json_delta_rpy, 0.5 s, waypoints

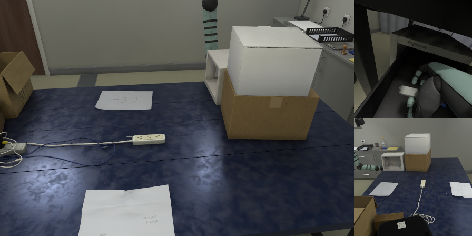R 552 -129 0, 17 29 -94, 80 -59 -3, 18, tips 15 23 108, 23 69 109, 5 43 74, -11 40 66, -27 38 60. Base. Camera 1556 -1501 1019, -66 52 -55, 61 79 2

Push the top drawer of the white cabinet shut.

{"arm": {"position": {"x": -15.9, "y": 3.7, "z": 48.2}, "grip": 0.20, "thumb": {"thumb_x": -0.1, "thumb_y": -0.8, "thumb_z": 0.0}, "index": {"index_x": 0.2, "index_y": 0.0, "index_z": 0.0}, "middle": {"middle_x": 0.0, "middle_y": 0.0, "middle_z": -0.3}, "ring": {"ring_x": 0.0, "ring_y": 0.0, "ring_z": -0.1}, "little": {"little_x": -0.1, "little_y": -0.1, "little_z": -0.4}}, "base": {"forward": -0.1, "left": -0.1, "turn_left": 0.0}}
